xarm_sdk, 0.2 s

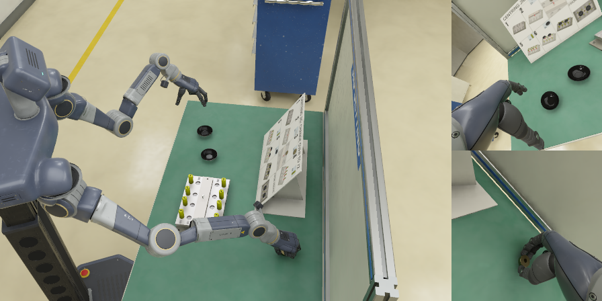R 718 -341 18, 0 0 -100, 98 -20 0, 19, tips 15 29 124, 24 64 126, 6 64 125, -10 41 64, -21 39 58. L 580 390 151, 0 0 -100, -94 33 0, 96, tips 15 12 123, 23 -106 124, 6 -106 125, -10 -40 66, -21 -39 60. Base. Camera 292 -1068 1394, 20 66 -72, 95 -31 -2
right.set_servo_cartesian([718.1, -340.6, 17.7, 179.9, 0.2, 78.5])
right.set_gripper_position(171)
right.move_thumb(15.3, 29.4, 124.5)
right.move_index(23.8, 63.7, 125.6)
right.move_middle(6.2, 63.9, 125.5)
right.move_ring(-9.8, 40.7, 64.0)
right.move_little(-21.0, 39.1, 58.3)
left.set_servo_cartesian([579.9, 390.1, 151.2, 179.9, 0.2, -109.3])
left.set_gripper_position(850)
left.move_thumb(15.1, 12.3, 123.0)
left.move_index(23.2, -105.6, 124.3)
left.move_middle(6.0, -106.2, 125.3)
left.move_ring(-9.7, -39.7, 66.5)
left.move_little(-21.0, -38.9, 60.1)
base.move(0.0, 0.0, 0.0)

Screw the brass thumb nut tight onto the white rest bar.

right.set_servo_cartesian([717.0, -339.4, 34.5, 180.0, 0.2, 79.0])
right.set_gripper_position(38)
right.move_thumb(15.3, 37.4, 122.5)
right.move_index(22.8, 58.6, 123.6)
right.move_middle(6.2, 59.8, 123.5)
right.move_ring(-9.9, 40.7, 61.0)
right.move_little(-20.4, 39.1, 56.4)
left.set_servo_cartesian([580.0, 390.0, 151.2, 179.9, 0.2, -109.3])
left.move_thumb(15.0, 12.0, 123.1)
left.move_index(22.6, -105.7, 124.2)
left.move_middle(5.5, -106.2, 125.3)
left.move_ring(-9.8, -39.8, 66.2)
left.move_little(-21.4, -39.1, 60.7)
